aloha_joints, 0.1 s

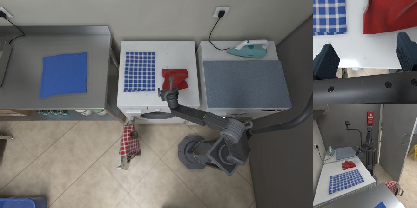R joints -10 28 107 -65 32 -79, 545 -13 1002, 51 -39 -76, -61 -79 0, 94. Camera 339 299 1957, 19 -20 -96, -71 -70 0
[-0.176, 0.497, 1.864, -1.132, 0.557, -1.380, 1.00]

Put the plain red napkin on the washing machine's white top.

[-0.262, 0.386, 1.955, -1.078, 0.596, -1.396, 1.00]
